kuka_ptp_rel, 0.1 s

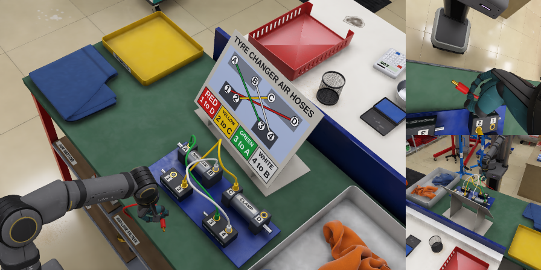R joints 110 -26 114 109 32 55 -152, 469 73 95, 59 -32 -74, -54 52 -66, 0, tips 16 30 91, 18 45 93, 6 38 53. Torso joints 529. Base. Camera 120 -462 1315, 41 45 -80, 78 -63 4

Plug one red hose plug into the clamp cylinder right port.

PTP_REL {A1 0.14, A2 -0.04, A3 0.06, A4 -0.04, A5 0.06, A6 0.03, A7 -0.10}
SET_base({forward -0.2, left -1.7, turn_left 0.00})
